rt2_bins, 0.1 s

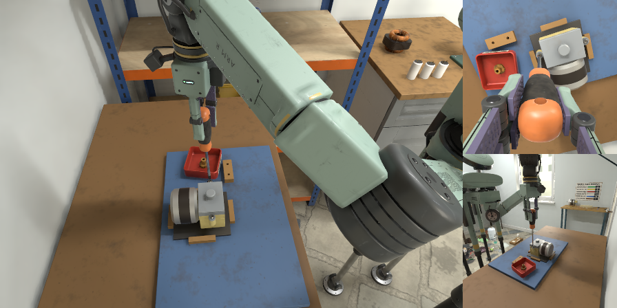R 666 -192 259, 0 0 -100, 43 90 0, 31. Camera 710 239 632, -16 -67 -73, -97 23 0

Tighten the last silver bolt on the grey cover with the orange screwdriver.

0 128 129 128 128 128 172 213
